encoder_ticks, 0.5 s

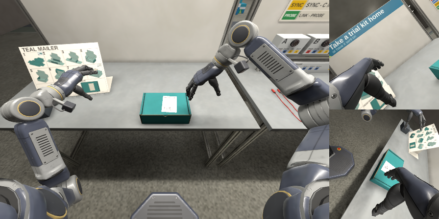R joints 40 92 -68 78 104 -95 -44, 499 -168 1051, -1 -24 -97, 7 97 -24, 96, tips 15 -12 123, 21 106 124, 4 106 125, -13 107 122, -28 104 103. L joints 55 34 -23 112 56 -68 -21, 542 320 1072, 65 -17 -74, -72 18 -67, 96, tips 15 13 123, 21 -106 124, 4 -106 125, -12 -106 121, -28 -102 104. Torso joints 542. Base. Head 0 49. Camera 112 1 1401, 66 0 -75, 0 -100 0
2504,3100,1272,2940,3236,966,1549,96,15,-12,123,21,106,124,4,106,125,-13,107,122,-28,104,103,2676,2437,1782,3318,2685,1269,1809,96,15,13,123,21,-106,124,4,-106,125,-12,-106,121,-28,-102,104,542,0,0,2048,2049,2602

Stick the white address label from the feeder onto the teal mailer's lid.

2882,2992,1387,3170,3258,1058,1746,96,15,-13,123,21,105,125,4,106,125,-13,107,122,-28,105,103,2676,2436,1782,3317,2685,1270,1808,96,15,13,123,21,-106,124,4,-106,125,-12,-105,122,-28,-104,102,542,0,0,2048,2048,2602
